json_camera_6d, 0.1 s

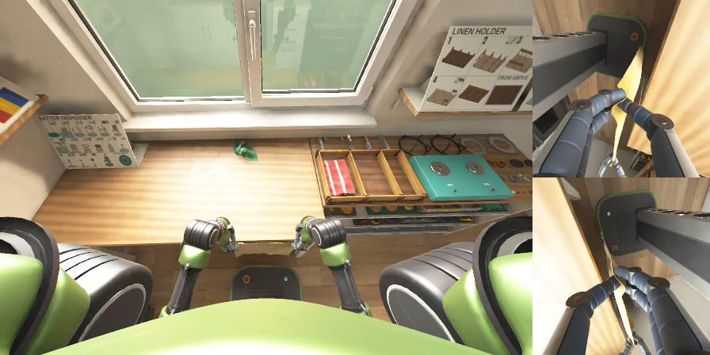R 122 266 708, -26 70 67, -3 68 -73, 0, tips 0 -5 145, 12 0 146, -12 3 148. L -127 269 705, 26 70 67, -5 -68 73, 0, tips 0 2 145, 12 -3 146, -12 -4 147. Base. Head 0 58. Camera 1645, 0 -53 -85
{"right": {"position": [0.122, 0.266, 0.708], "rotation": [0.966, 0.210, 0.152, -0.034, 0.684, -0.729], "gripper": 0.000, "thumb": [0.000, -0.005, 0.145], "index": [0.012, 0.000, 0.146], "middle": [-0.012, 0.003, 0.148]}, "left": {"position": [-0.127, 0.269, 0.705], "rotation": [-0.964, 0.222, 0.146, -0.046, -0.682, 0.730], "gripper": 0.000, "thumb": [0.000, 0.002, 0.145], "index": [0.012, -0.003, 0.146], "middle": [-0.012, -0.004, 0.147]}, "base": [0.000, 0.000, 0.000], "head": [-0.001, 1.013]}

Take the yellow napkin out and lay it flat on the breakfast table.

{"right": {"position": [0.124, 0.280, 0.731], "rotation": [0.966, 0.210, 0.150, -0.035, 0.684, -0.729], "gripper": 0.000, "thumb": [0.000, 0.024, 0.125], "index": [0.012, -0.023, 0.132], "middle": [-0.012, -0.022, 0.132]}, "left": {"position": [-0.127, 0.282, 0.728], "rotation": [-0.964, 0.223, 0.145, -0.048, -0.683, 0.729], "gripper": 0.000, "thumb": [0.000, -0.027, 0.125], "index": [0.012, 0.020, 0.133], "middle": [-0.012, 0.020, 0.133]}, "base": [0.000, 0.000, 0.000], "head": [-0.001, 1.013]}
